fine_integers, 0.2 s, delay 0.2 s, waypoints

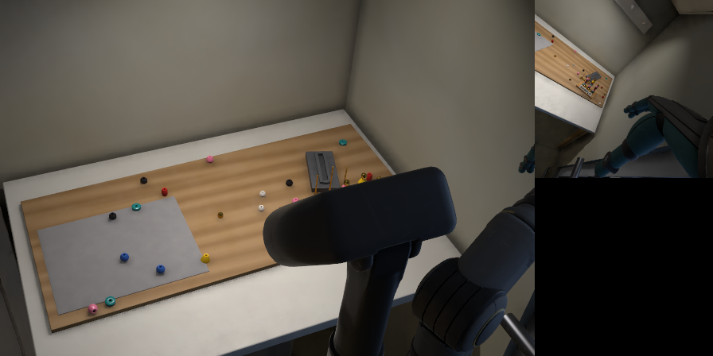R 334 -216 439, 0 0 -100, 100 0 0, 81, tips 13 -10 103, 18 89 104, 3 90 105. Base. Camera -435 294 1160, 74 -8 -67, -7 -100 5
33372,-21614,43943,22210,22200,9,8060,1260,-1024,10333,1784,8896,10429,338,8953,10528,0,0,0

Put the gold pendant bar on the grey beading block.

33245,-21649,44020,22217,22206,-2,8060,1259,-1023,10334,1784,8896,10429,337,8952,10528,1121,297,109
